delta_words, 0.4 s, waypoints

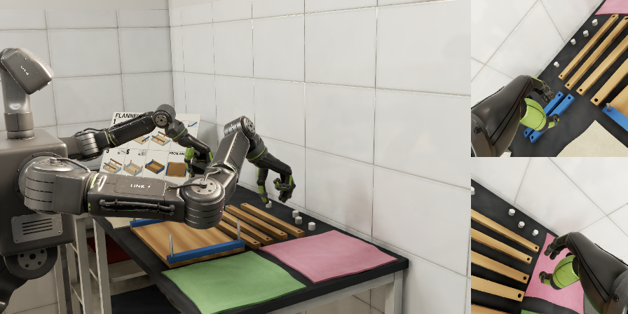R 93 421 1397, 0 100 0, 92 0 40, 34, tips 15 22 124, 24 71 125, 6 71 125, -10 40 66, -21 39 59. L -132 426 1719, 0 100 -1, -98 0 -20, 31, tips 15 -24 124, 24 -70 126, 7 -70 125, -10 -40 66, -22 -39 59. Base. Camera 549, -1 21 98, 100 3 0

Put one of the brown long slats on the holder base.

R right 2 down 35 away 119 ccw 4 close 1t500500500i500500500m500500500r500500500l501500501 L left 3 down 5 away 95 ccw 18 close 1t500500500i499500500m500500500r500500500l500500500
